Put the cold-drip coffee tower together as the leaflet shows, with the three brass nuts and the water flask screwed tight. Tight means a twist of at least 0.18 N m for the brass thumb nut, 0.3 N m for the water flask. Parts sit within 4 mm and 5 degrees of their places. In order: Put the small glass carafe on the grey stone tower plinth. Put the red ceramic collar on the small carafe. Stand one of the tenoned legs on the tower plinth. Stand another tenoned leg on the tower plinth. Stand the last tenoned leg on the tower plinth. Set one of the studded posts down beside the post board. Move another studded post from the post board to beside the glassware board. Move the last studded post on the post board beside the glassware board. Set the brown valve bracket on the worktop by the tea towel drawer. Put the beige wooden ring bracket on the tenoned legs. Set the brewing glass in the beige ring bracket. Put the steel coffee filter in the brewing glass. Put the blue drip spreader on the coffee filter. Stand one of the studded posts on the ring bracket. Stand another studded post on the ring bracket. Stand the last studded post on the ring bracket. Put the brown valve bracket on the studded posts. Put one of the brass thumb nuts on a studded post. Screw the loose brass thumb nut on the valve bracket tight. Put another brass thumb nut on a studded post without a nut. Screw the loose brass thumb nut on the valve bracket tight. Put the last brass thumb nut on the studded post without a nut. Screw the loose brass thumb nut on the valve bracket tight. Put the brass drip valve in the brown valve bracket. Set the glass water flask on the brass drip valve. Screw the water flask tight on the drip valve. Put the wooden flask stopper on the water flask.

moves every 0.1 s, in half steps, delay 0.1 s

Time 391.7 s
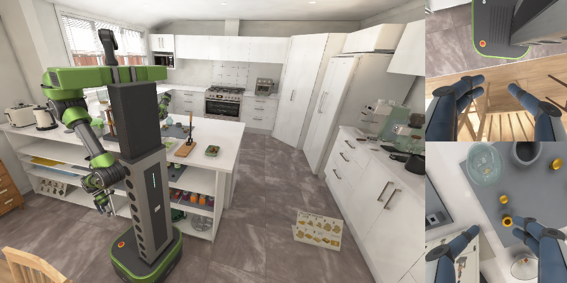C526 R375656716499600499585500447055t500463645i512535647m488535646e389619623 L339728450500600499585500447040t500529645i512472646m488472646e383627415

R530576505503510499500
R516552502503506499500
R509534499
R504518500
R503510499500502500500
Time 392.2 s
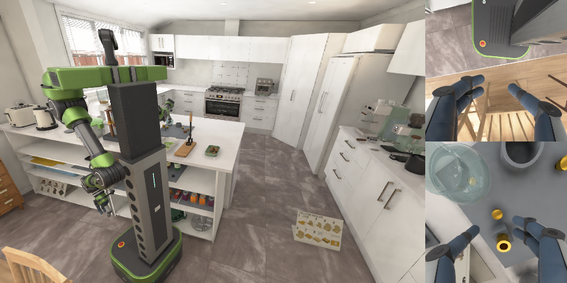C526 R382671717500600500581500442055t500463645i512535647m488535646e392621621 L339728450500600499585500447040t500529645i512472646m488472646e383627415

hold
hold
hold
R499498497
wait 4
R499498497
hold
hold
R501518496
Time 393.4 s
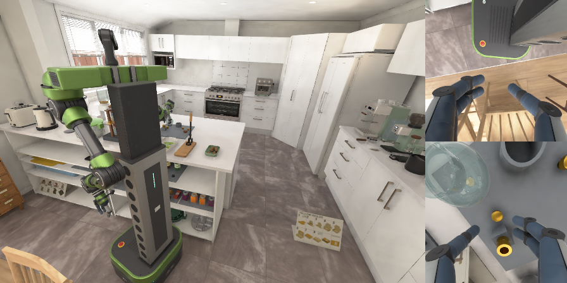C526 R382672717500600500581500441055t500463645i512535647m488535646e392621621 L339728450500600499585500447040t500529645i512472646m488472646e383627415

R503538497503500499500
R505552498
R503556497
R501550498
R499542497
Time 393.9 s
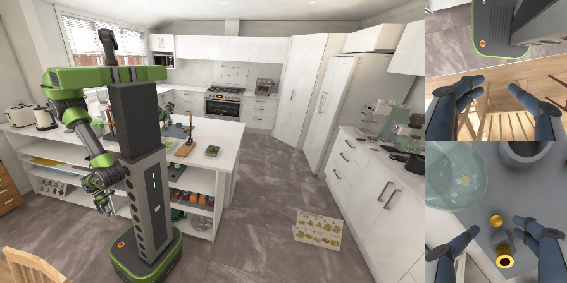C526 R382679717500600500581500441055t500463645i512535647m488535646e392621621 L339728450500600499585500447040t500529645i512472646m488472646e383627415

R499526497
hold
R501504498
Rt500504500i500496500m500496501
Rt500505500i500495500
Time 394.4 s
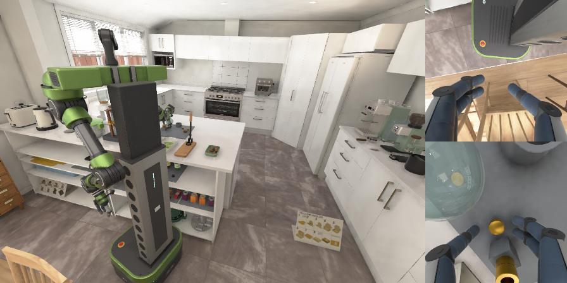C526 R382685717500600501581500441055t500463645i512535647m488535646e392621621 L339728450500600499585500447040t500529645i512472646m488472646e383627415

Rt500505500i500495500m500495500
Rt500505500i500495500m500495500
Rt500505500i500495500m500495500
Rt500505500i500495500m500495500
Rt500505500i500495500m500495500
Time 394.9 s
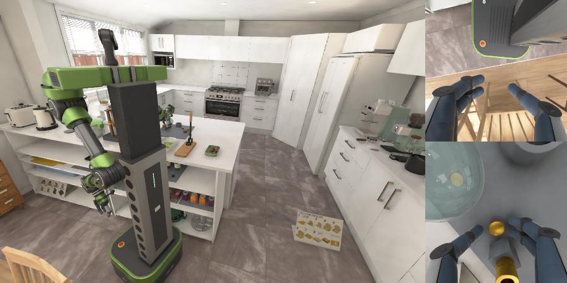C526 R382685717500600501581500441041t500470646i512529647m488528647e392621621 L339728450500600499585500447040t500529645i512472646m488472646e383627415

Rt500505500i500495500m500495500
Rt500505500i500495500m500495500
Rt500505500i500495500m500495500
Rt500505500i500495500m500495500
Rt500505500i500495500m500495500
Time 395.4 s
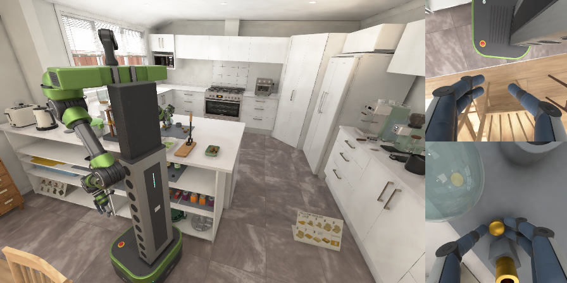C526 R382685717500600501581500441026t500478645i512521647m488521647e392621621 L339728450500600499585500447040t500529645i512472646m488472646e383627415

Rt500505500i500494500m500495500
Rt500500499i500500499m500495500
Rt500502499i500498499m500499499
Rt500513495i500489496m500491496
Rt500524490i500481493m500484493
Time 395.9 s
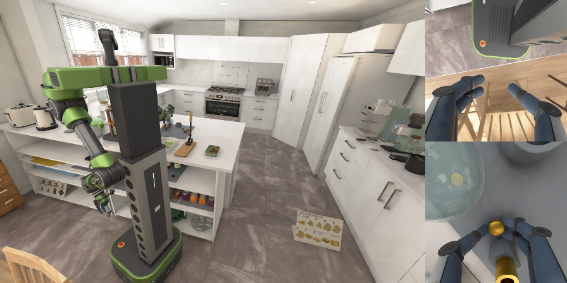C526 R382685717500600501581500441021t500480646i512519647m488516647e392621621 L339728450500600499585500447040t500529645i512472646m488472646e383627415

Rt500523490i500481493m500484494
R499494497m500484493
R499480497i500480493
R499464497
R499450497
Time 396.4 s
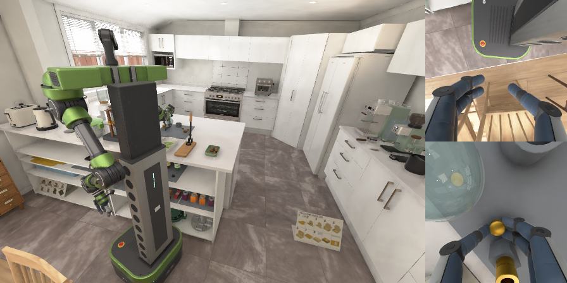C526 R382685717500600501581500441016t500483645i512518647m488515646e392621621 L339728450500600499585500447040t500529645i512472646m488472646e383627415

R499446497
R499458497
R501474498
Rt500522490i500479491m500483493
R501494498t500525488i500477490m500481492
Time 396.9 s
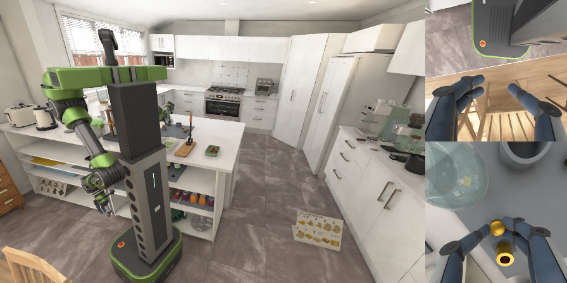C526 R382677717500600501581500441016t500483645i512518647m488515646e392622620 L339728450500600499585500447040t500529645i512472646m488472646e383627415

Rt500527485i500474488m500478490
Rt500528485i500473488m500477490
R499496497
R499488497e499488502 L499490497e498490499
R501472498e499472502 L499476497e498474499
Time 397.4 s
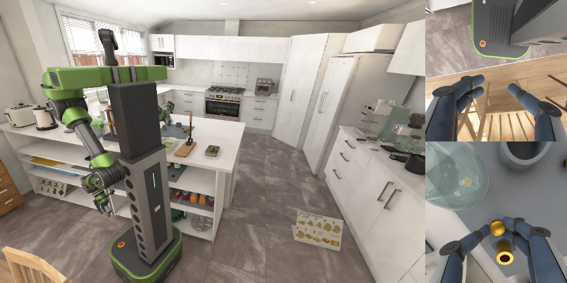C526 R382676717500600501581500441015t500484644i512518647m488515646e392621620 L339728450500600499585500447040t500529645i512472646m488472646e383627415

R501452498e501454503 L499454497e501456498
R501434498e501444503 L499438497e501444496
R501428496e499440502 L500432496e503438497
R500428496e499438502 L501432496e501438496
R499432497e499438502 L501436496e501438498
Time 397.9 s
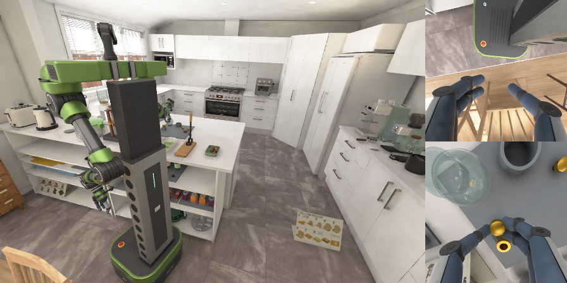C526 R382668718500600501581500441015t500484644i512518647m488515646e392614621 L339719450500600499585500447040t500529645i512472646m488472646e384619415

R499438497e499438502 L499440497e499440497
R501448498e499438502 L499452497e496446500
R501466498e499454502 L499470497e495462502
hold
Rt500526487i500474488m500479490
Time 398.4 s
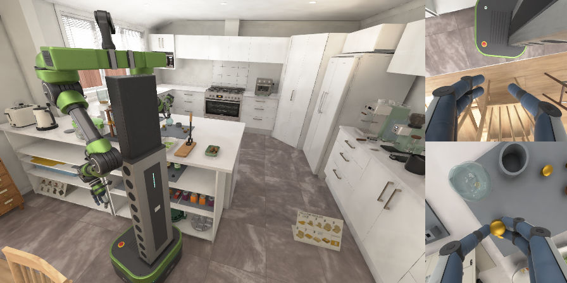C526 R382657718500600501581500441015t500484644i512518647m488515646e392603621 L339708450500600499585500447040t500529645i512472646m488472646e384608415

Rt500520491i500478491m500483493
Rt500519492i500479491m500484493
hold
Rm500484494
R497494497
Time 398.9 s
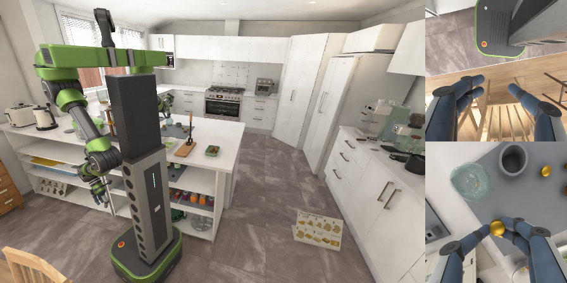C526 R382657718500600501581500441016t500483645i512518647m488515646e392601621 L339708450500600499585500447040t500529645i512472646m488472646e383607415

R478478491500498500500
R452456485500494500500
R425432477500488500500
R404416471500484500500
R390408467498478499500t500521491i500478491m500483493
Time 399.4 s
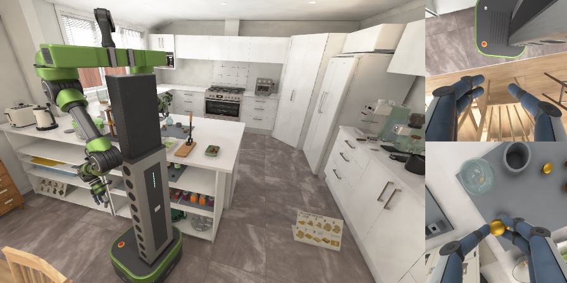C526 R377652716500600501582500443016t500483645i512518647m488515646e389602620 L340708450500600499585500447040t500529645i512472646m488472646e384607416

R383406469498474499500t500524488i500476489m500481491
R380406467498472499500t500527487i500474488m500479490
R380410466500468500500t500528486i500473487m500478490
R380414461500466500500
R381418457500466500500m500478490
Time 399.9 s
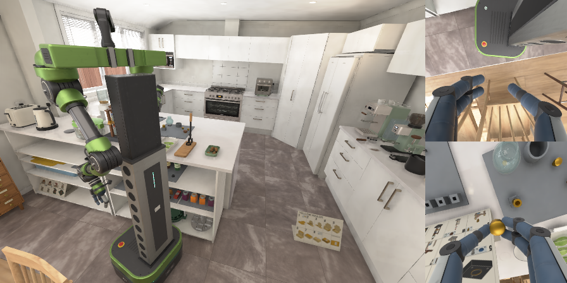C526 R354634711501600500591500458015t500484644i512518647m488514646e380601620 L339708450500600499585500447040t500529645i512472646m488472646e383607415

R376422453500464500500
R371424451500464500500
R368428448500462500500
R369432444498462499500
R371436440498464499500t500526487i500474488m500480491
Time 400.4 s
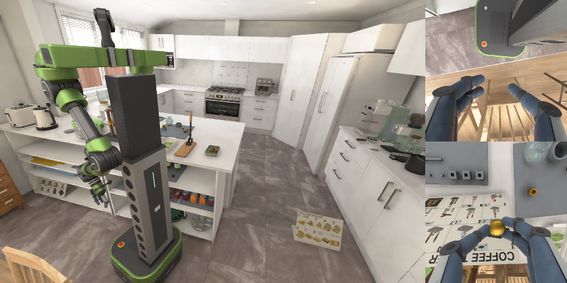C526 R330620703501600501598499480015t500484644i512518647m488514646e368596622 L339708450500600499585500447040t500529645i512472646m488472646e383607415

R372442439500464500500t500520491i500478490m500484493
R371446434500464500500t500519492i500479491m500485494
R370452431500464500500
R370458427500464500500
R369466424500466500500
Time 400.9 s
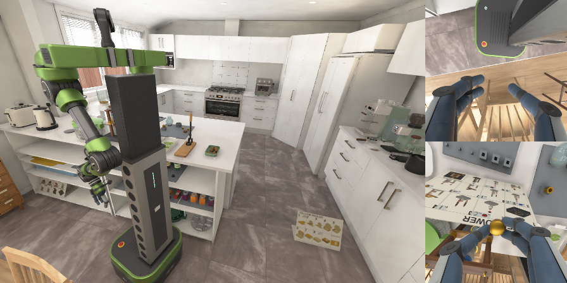C526 R304609692501600501600499505016t500483645i512518647m488514646e354590622 L339708450500600499585500447040t500529645i512472646m488472646e383607415

R369470423500466500500
R370474421500468500500
R374478420499468502500
R380484423499470502500
R402494433499476502500
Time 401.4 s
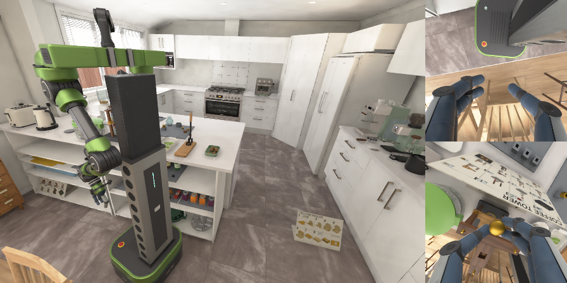C526 R279604678502600501596498528016t500483645i512518647m488514646e340583618 L339708450500600499585500447040t500529645i512472646m488472646e383607415

R425504449500482500500
R454508465500488500500
R474508479
R485502488
R494502493
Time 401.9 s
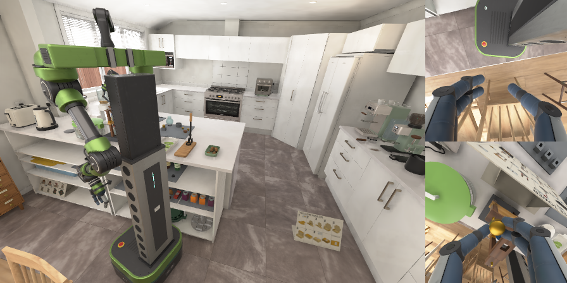C526 R264604669502600501592498539016t500483645i512518647m488514646e332579614 L339708450500600499585500447040t500529645i512472646m488472646e384607415

R497500497
R497500497
hold
R500498496
hold
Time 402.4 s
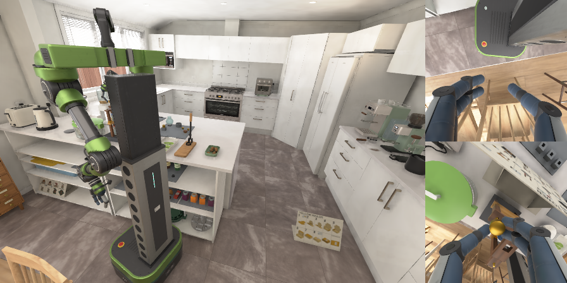C526 R263605668501600501592499540016t500483645i512518647m488514646e331579614 L339708450500600499585500447040t500529645i512472646m488472646e384607415

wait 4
R503498497
hold
hold
hold
R503506497
R503516497
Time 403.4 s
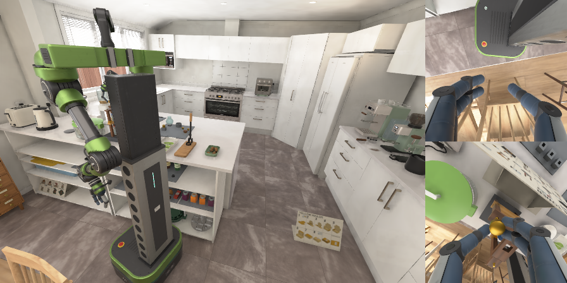C526 R263605668501600501592499540016t500483645i512518647m488514646e332579613 L339708450500600499585500447040t500529645i512472646m488472646e384607415

R503522497
R503524497
R503522497
R503520497502498501500
hold
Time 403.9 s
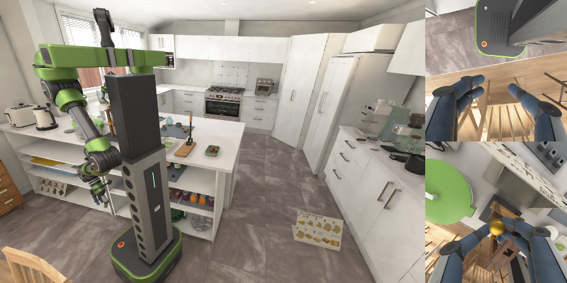C526 R263609668501600501592499540016t500483645i512518647m488514646e332581613 L339708450500600499585500447040t500529645i512472646m488472646e384607415

hold
R501500498500500500500
hold
hold
hold
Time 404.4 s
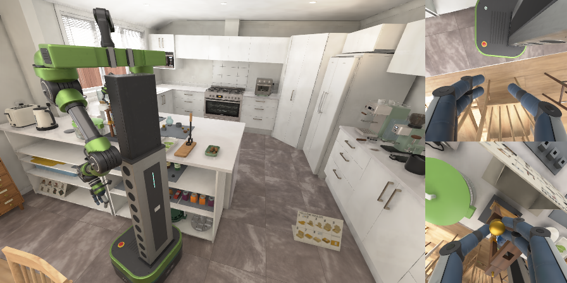C526 R263610668501600502591498540016t500483645i512518647m488514646e333582612 L339708450500600499585500447040t500529645i512472646m488472646e384607415

R503500499499500502500
R504500501497506503500t500522490i500476489m500483493
R504500501497536503500t500525488i500474487m500481491
R504500500499572502500t500528486i500472486m500479490
R503500499499600502500
R500500496500614500500
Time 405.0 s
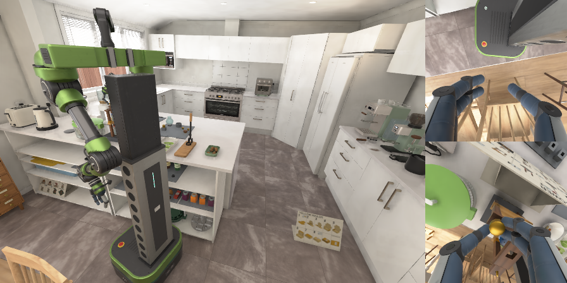C526 R263610668500600500596500527015t500483645i512517646m488514646e333584612 L339708450500600499585500447040t500529645i512472646m488472646e383607415

R500500496499620502500
R500500496502616501500t500521491i500479491m500484494
R501500498502586501500t500507497i500492497m500494498
R501500498502550501500t500499500i500501500m500501500
Rt500498500i500502500m500502500
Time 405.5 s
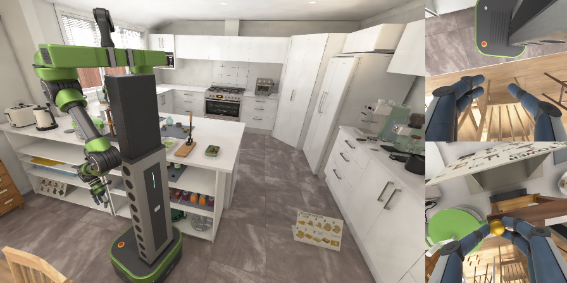C526 R263610668500600500589500455016t500483645i512518646m488514646e333592605 L339708450500600499585500447040t500529645i512472646m488472646e383607415

R503500499502498501500t500498500i500503500m500503500
R503500499500456500500t500497500i500504500m500504500
R503500499500410500500t500494500i500505500m500509500
R503498499500372500500i500503500m500507500
R502496501500354500500t500497500
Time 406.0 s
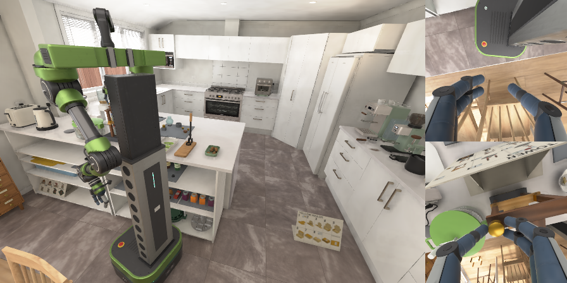C526 R263611668501600500593499463027t500477645i512523647m488520646e334592605 L339708450500600499585500447040t500529645i512472646m488472646e383607415

R500496500499348502500
R500496500499348504500
R499496497499360504500
R499494497499376504500
R500494496499394502500t500503501i500496500m500497501
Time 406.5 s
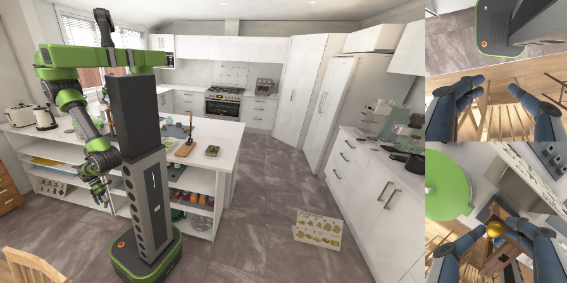C526 R264611669501600501582499557033t500474645i512524647m488524646e332577615 L339708450500600499585500447040t500529645i512472646m488472646e384607415

R501490496497424501500t500511501i500490500m500490501
R503488497t500507498i500494498m500495499
R505492498t500519492i500484495m500485495
R503498497500494500500t500527486i500478491m500478490
R503504497t500527486i500477491m500476490
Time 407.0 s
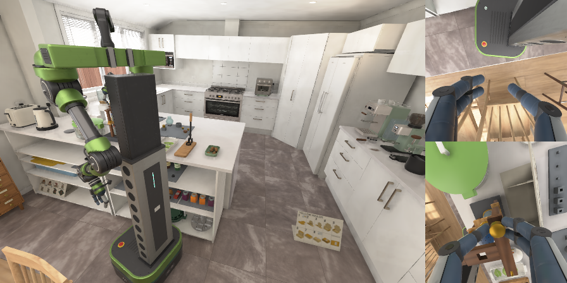C526 R263610669500600500545500589019t500482644i512517646m488518646e328557619 L339708450500600499585500447040t500529645i512472646m488472646e384607415

R501506496502502501500
R501506496500524500500
R501504496500550500500t500522490i500482493m500481492
R503500497500574500500t500518492i500485494m500484494
R504500495500594500500t500521490i500483493m500481492
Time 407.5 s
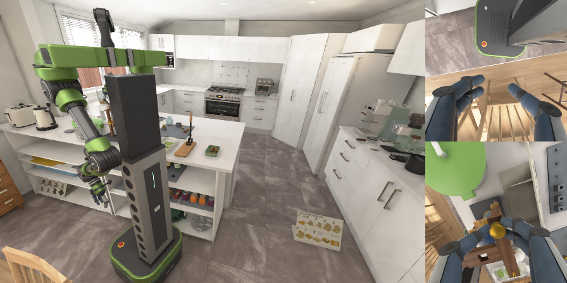C526 R263611669500600500553500585016t500483644i512516646m488517646e329562618 L339708450500600499585500447040t500529645i512472646m488472646e384607415

R504500495499610502500t500524488i500480492m500479491
R502500494499620502500t500527486i500478490m500477490
R502500494499624502500
R500500494499626502500
R500500496501626503500t500526487
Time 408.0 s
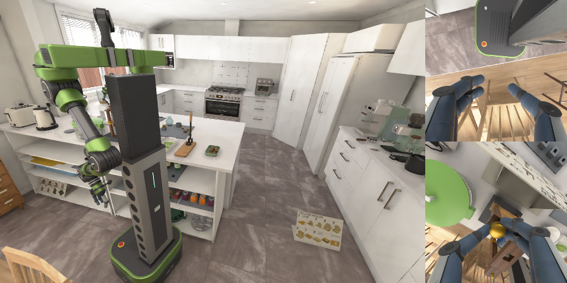C526 R264611669501600500595499531016t500483644i512516646m488517646e333583612 L339708450500600499585500447040t500529645i512472646m488472646e384607415

R500500496501626503500
R499498497501618503500
R499498497501584503500
R499498497502548501500
R501498498502520501500
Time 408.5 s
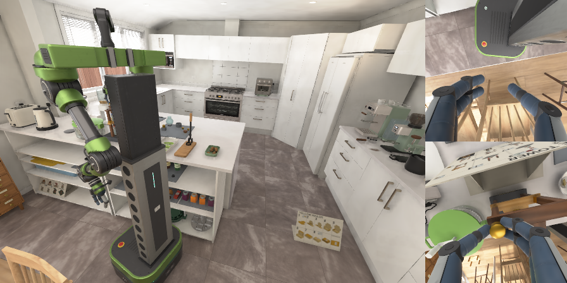C526 R263611668500600499589500454016t500483644i512516645m488517646e333593605 L339708450500600499585500447040t500529645i512472646m488472646e383607415

Rt500521491i500482493m500481492
Rt500518493i500485494m500483494
hold
Rt500513495i500489496m500488496
Rt500504499i500497499m500497499
R501500498500488500500t500499500i500501500m500501500
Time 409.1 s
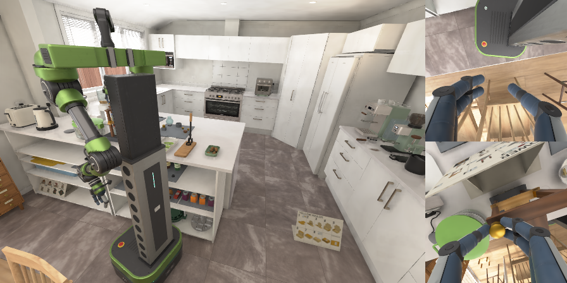C526 R263611669500600500585500447017t500482644i512516646m488517646e333593604 L339708450500600499585500447040t500529645i512472646m488472646e383607415

R501500496500448500500t500498500i500502500m500502500
R503500497500404500500t500497500i500503500m500503500
R503500499500370500500t500497500i500504500m500504500
R502498501499354502500t500498499
R500496500499348502500
